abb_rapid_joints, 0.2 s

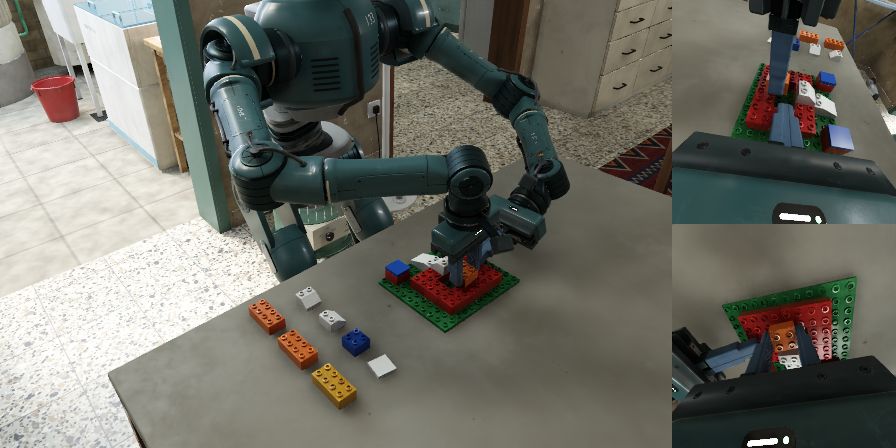R joints 74 25 -77 76 -97 88 50, 531 -98 49, -4 16 -99, -2 -99 -16, 31. L joints 58 26 -74 73 -55 47 -77, 516 -42 40, -1 -91 -41, -100 1 -1, 0. Torso joints 343. Base. Camera 952 -687 626, -66 50 -56, 63 78 -4
T_ROB_R: MoveAbsJ [74.3,25.4,-76.7,76.2,-97.3,87.5,49.8], vmax, fine, tool0;
T_ROB_R: g_MoveTo 30.9;
T_ROB_L: MoveAbsJ [58.0,25.6,-73.9,73.3,-54.6,46.6,-76.6], vmax, fine, tool0;
T_ROB_L: g_MoveTo 0.0;
Set_torso [343.2];
Set_base [0.0,0.0,0.0];

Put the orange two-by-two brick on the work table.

T_ROB_R: MoveAbsJ [74.6,25.4,-76.2,75.8,-96.4,88.0,49.5], vmax, fine, tool0;
T_ROB_R: g_MoveTo 0.4;
T_ROB_L: MoveAbsJ [57.9,25.4,-74.5,72.6,-55.1,46.6,-76.5], vmax, fine, tool0;
